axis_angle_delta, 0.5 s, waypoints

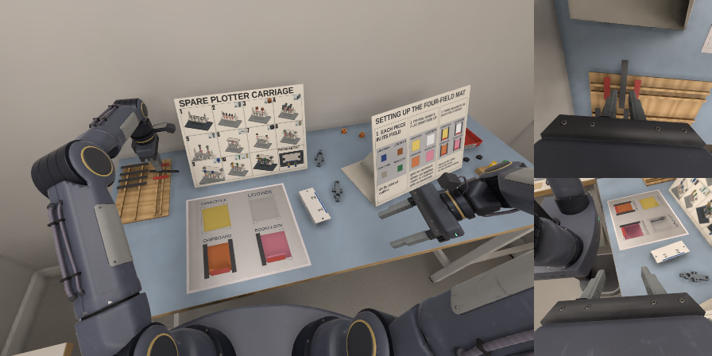R 294 -306 170, -1 73 -68, 100 0 -1, 65. L 645 353 51, 0 0 -100, -99 -16 0, 20. Base. Head -3 50. Camera 50 -4 664, 64 -3 -77, -5 -100 0

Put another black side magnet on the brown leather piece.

right position: 0.0 0.0 0.0
left position: 0.1 -0.2 -2.4; rotation: 0.01 0.20 0.98 0.5
base: 0.0 0.0 0.0
